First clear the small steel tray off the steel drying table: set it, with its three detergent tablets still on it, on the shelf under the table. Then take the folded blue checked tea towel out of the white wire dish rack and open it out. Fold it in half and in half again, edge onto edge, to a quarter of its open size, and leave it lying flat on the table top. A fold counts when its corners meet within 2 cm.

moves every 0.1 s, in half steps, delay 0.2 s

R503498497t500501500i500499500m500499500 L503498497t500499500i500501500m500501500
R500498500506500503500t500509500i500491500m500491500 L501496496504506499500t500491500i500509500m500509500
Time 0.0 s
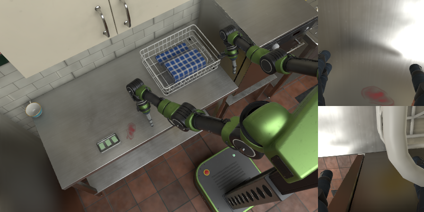C566 R602859479500600500449500586126t500425646i512574647m488574647e635772424 L473859393500600500551500414126t500575645i512426647m488426647e525774354

R499498504514500509500t500512500i500488500m500488500 L497492491509514497500t500488500i500512500m500512500
R501500501527500516500t500511499i500489499m500489499 L493486487514524495500t500489500i500511500m500511500
R506500492534500520500t500510499i500490499m500490499 L487482484518532493500t500498500i500500499m500500499
R520498466539500523500t500511500i500489500m500489500 L482476479521536493500t500490501i500507501m500507501
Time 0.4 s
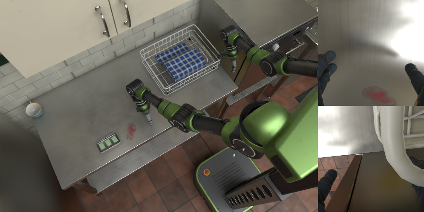C566 R602859480498600504449495586111t500435646i512563647m488563647e636774422 L473858393501600503547502412112t500565646i512436647m488436647e526775353

R538494438539500523500t500512500i500488500m500488500 L472466471523540495500t500497500i500504500m500504500
R556492409535500522500t500512500i500488500m500488500 L458450457523538500500t500491501i500508501m500508501
R566488393529500519500t500504500i500497500m500497500 L441430443523534509500t500479500i500517501m500517501
R572486385522500514500t500516499i500488500m500488500 L430418431520522517500t500496500i500503500m500503500
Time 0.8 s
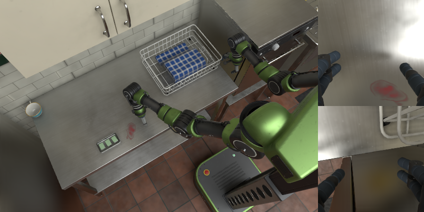C566 R605858474485596526451470582084t500449645i512550647m488550647e647789404 L469854390507599514528512405099t500558646i512442647m488442647e527779347

R572484382518500510500t500504500i500497500m500497500 L425412428518510524500t500508499i500495499m500495499
R571482384513500507500t500515498i500487499m500487499 L423412430515496530500
R571480384511500506500t500496500i500501500m500501500 L424414431514486531500
R569478385507500504500 L424414431512478533500
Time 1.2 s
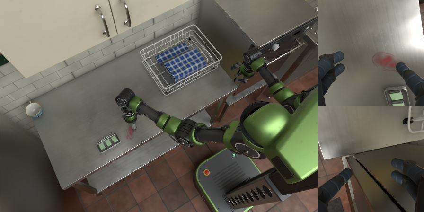C566 R617856455477590538454455577065t500460645i512541647m488541647e663799376 L457841379500597525514525404092t500555647i512446647m488446647e529783338

R569474385506500503500 L426414430512472530500
R568470386i500503500m500503500 L426412430512470527500
R569466388501500501500 L426412430512470524500
R563466399501500501500 L424412431512472524500
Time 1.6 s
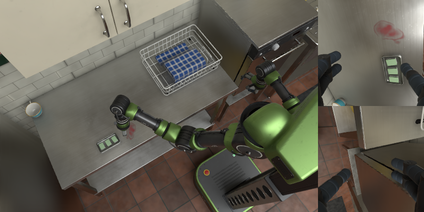C566 R628852436475587542456451575068t500456645i512542647m488542647e676798354 L443826367479593531520535409099t500559646i512443647m488443647e529785332

R552470416 L424412431514474523500
R536478442 L430420437512478519500
L443432447513484513500
R509496489 L461454466508488509500
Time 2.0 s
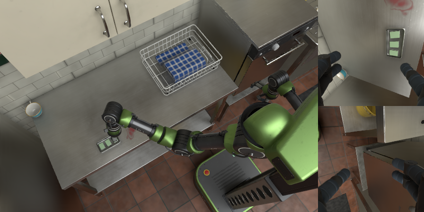C566 R638846419474587543456450574070t500456645i512543647m488543647e687792335 L429812356462586534529546416099t500559646i512443647m488443647e524784327

L482476481
L494490494503498503500
hold
hold
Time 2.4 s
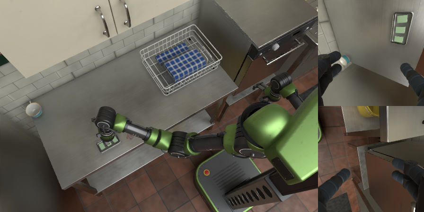C566 R639845417475587543456450575070t500456645i512543647m488543647e689790332 L422804350456583535532551420099t500559646i512443647m488443647e519781325

hold
L504498499
hold
R503500500 L506496500
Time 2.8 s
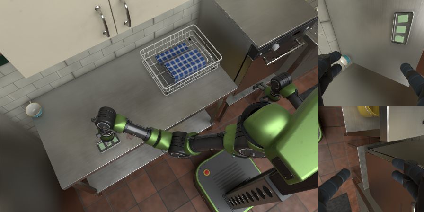C566 R639845417475587543456450575070t500456645i512543647m488543647e689790332 L422804350455582536532552421099t500559646i512443647m488443647e519781324

L507496499
hold
R504500499
hold
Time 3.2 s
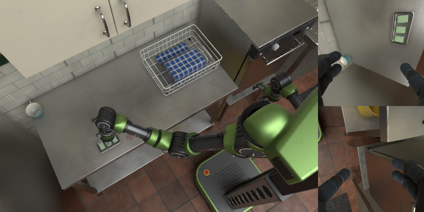C566 R639846417475587543456450575070t500456645i512543647m488543647e689790332 L423804350455582535532552421099t500559646i512443647m488443647e520781324

hold
hold
L503498500
R503506500e500508500 L503504500e499506501
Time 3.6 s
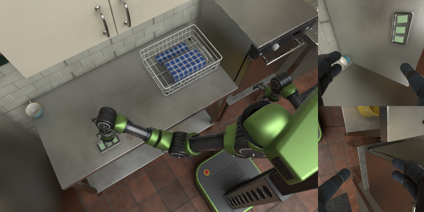C566 R639846417475587543456450575070t500456645i512543647m488543647e689790331 L423804350455582535532552421099t500559646i512443647m488443647e520781324

R503518500e500520500 L503516500e499518501
R503534500e500536500 L504532499e499534501
R503548500e500546500 L504546499e500546500
R503560500e500552500 L504558499e503552500
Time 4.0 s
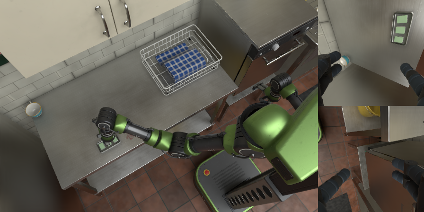C566 R639847417475587543456450575070t500456645i512543647m488543647e689791331 L423806350455582535532552420099t500559646i512443647m488443647e520782324

R503562500e500552500 L503560500e503554500
R503558500e500552500 L503556500e500552500
R503552500e500552500 L503550500e500552500
R503552497e500552500 L503550500e499552501
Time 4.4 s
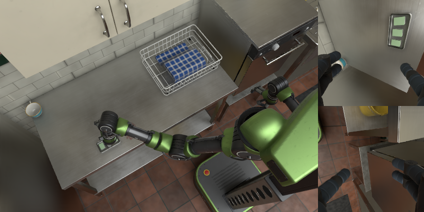C566 R639857417475587543456450575070t500456645i512543647m488543647e689799332 L423816350455582535532552420099t500559646i512443647m488443647e520791324

R503552497e500552500 L504550499e499552501
R501550499e500552500 L504548499e499552501
R503550500e500552500 L503548497e499552501
R503550500e500554500 L501548499e499552501
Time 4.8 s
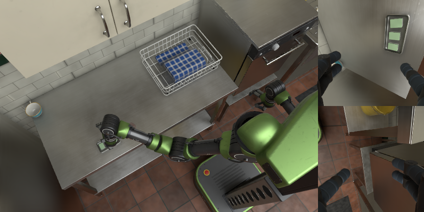C566 R639866417475587543456450575070t500456645i512543647m488543647e689808331 L423825350455582535532552420099t500559646i512443647m488443647e520800324

R503554500e500554500 L501552499e499552501
R503552500e500554500 L503550500e499552501
R503552500e500554500 L503550500e499552501
R503550500e500554500 L503548500e499552501
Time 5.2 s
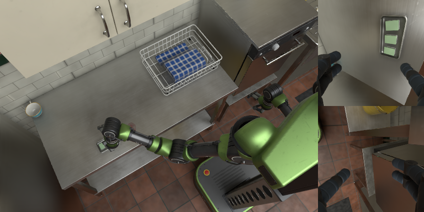C566 R639875417475587543456450575070t500456645i512543647m488543647e689817331 L423834350455582535532552420099t500559646i512443647m488443647e520808324

R501550499e501554501 L503548500e499552501
R501544499e501554501 L504542499e496550501
R501534499e501546501 L504530499e496544501
L503516500
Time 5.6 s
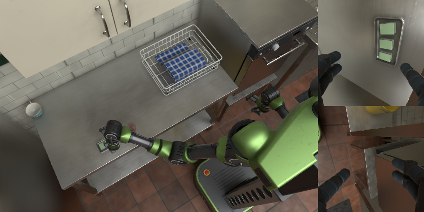C566 R639884417475587543456450575070t500456645i512543647m488543647e689826331 L423843350455582535532552421099t500559646i512443647m488443647e520817324

hold
hold
hold
hold
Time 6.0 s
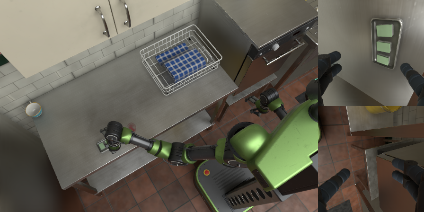C566 R639887417475587543456450575070t500456645i512543647m488543647e689832331 L423846350455582535532552421099t500559646i512443647m488443647e520823324

L500508500489502494500
L499518501478506488500
L496530507469506483500
L494538508466506480500
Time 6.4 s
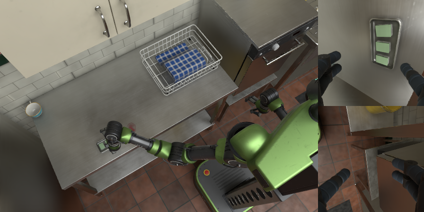C566 R639887417475587543456450575070t500456645i512543647m488543647e689832331 L423846350457584533532549419099t500559646i512443647m488443647e519823325

L494544508466502477500
L493544507465498476500
L494544508468492476500
L494540508469486477500
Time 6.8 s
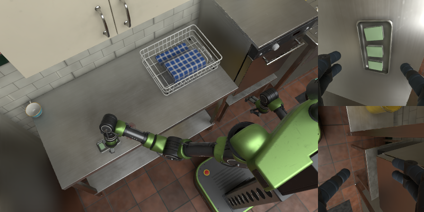C566 R639887417475587543456450575070t500456645i512543647m488543647e689832331 L421854351469593517534528410100t500559646i512443647m488443647e514817330

L494536508472478480500
L497526506475474483500
L500514503483480488500
hold
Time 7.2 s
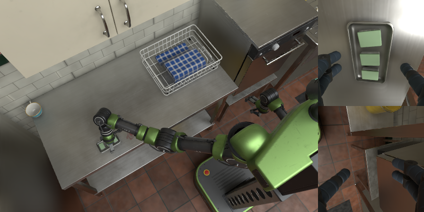C566 R639887417475587543456450575070t500456645i512543647m488543647e689832331 L420861352481598498545507411100t500559646i512443647m488443647e505806337

hold
hold
hold
L504498499
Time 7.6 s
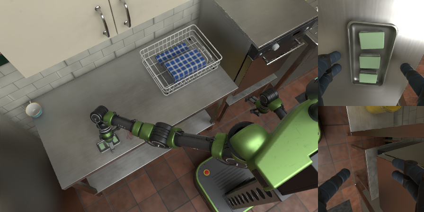C566 R639887417475587543456450575070t500456645i512543647m488543647e689832331 L420862352485599491551500414100t500559646i512443647m488443647e499796340

hold
hold
hold
L504500499
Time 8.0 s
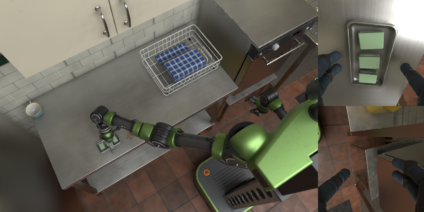C566 R639887417475587543456450575070t500456645i512543647m488543647e689832331 L420862352485599491551500414100t500559646i512443647m488443647e499797340

L504502499
L503506500
L503508500
L503510500
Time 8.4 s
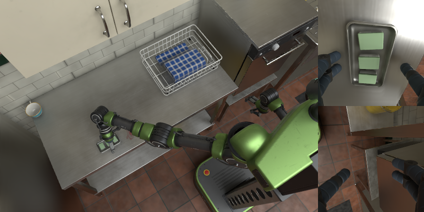C566 R639887417475587543456450575070t500456645i512543647m488543647e689832331 L420863352485599491551500414100t500559646i512443647m488443647e499797340

L503510500
R503500500 L503510500
L501508499
L503510497
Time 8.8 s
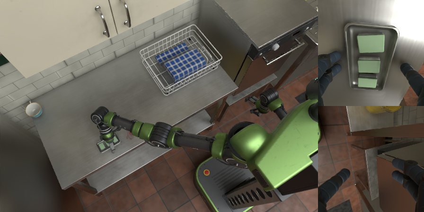C566 R639887417475587543456450575070t500456645i512543647m488543647e689832331 L420865352485599491551500414100t500559646i512443647m488443647e499796340

L504496499i500499500
hold
L503496500
hold
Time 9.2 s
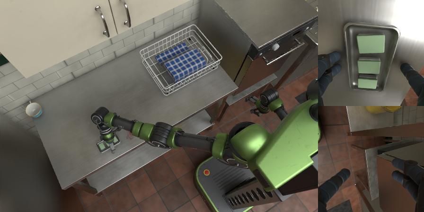C566 R640887417475587543456450575070t500456645i512543647m488543647e689832331 L420865352485599492551501414100t500559646i512442646m488443647e499796340

hold
hold
L504494499t500494499i500508500m500507500
L504492499t500490499i500512500m500511500
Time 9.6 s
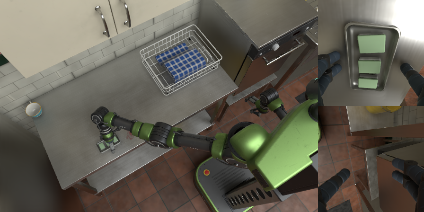C566 R639887417475587543456450575070t500456645i512543647m488543647e689832331 L420865352485599492551500414100t500559646i512442647m488443647e499796340

Lt500489500m500510500
Lt500492500i500507500m500506500
Lt500497500i500503500
Lt500491500i500507500m500507500
